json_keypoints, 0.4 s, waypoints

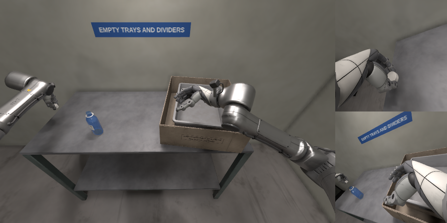R 589 -49 262, 2 82 -57, 100 -3 0, 54, tips 13 16 134, 25 86 135, 6 85 135, -11 86 131. L 751 645 125, 1 0 -100, -85 -52 -1, 27, tips 14 -26 134, 25 -67 135, 6 -71 136, -11 -63 131. Camera 140 1 604, 75 -1 -66, -1 -100 0
{"right": {"points": [586.8, -148.1, 329.6, 552.3, -48.2, 261.9, 625.9, -50.2, 261.6], "thumb": [12.9, 15.7, 134.0], "index": [24.9, 85.6, 135.3], "middle": [6.2, 85.4, 135.2], "ring": [-11.3, 86.3, 131.2]}, "left": {"points": [750.3, 644.9, 245.4, 731.3, 632.9, 125.2, 771.6, 657.6, 125.6], "thumb": [14.5, -25.6, 133.8], "index": [25.0, -67.3, 135.3], "middle": [6.1, -70.9, 135.9], "ring": [-11.3, -62.6, 131.4]}}

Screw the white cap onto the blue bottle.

{"right": {"points": [586.7, -148.0, 329.6, 552.0, -48.1, 261.9, 626.0, -50.1, 261.6], "thumb": [12.7, 16.0, 134.0], "index": [24.8, 85.5, 135.4], "middle": [6.1, 85.6, 135.2], "ring": [-11.3, 86.2, 131.2]}, "left": {"points": [734.7, 599.8, 325.1, 720.6, 592.2, 205.1, 748.3, 608.3, 205.1], "thumb": [17.5, -62.6, 119.8], "index": [22.0, -44.3, 126.3], "middle": [6.2, -55.9, 129.9], "ring": [-11.4, -62.6, 131.4]}}
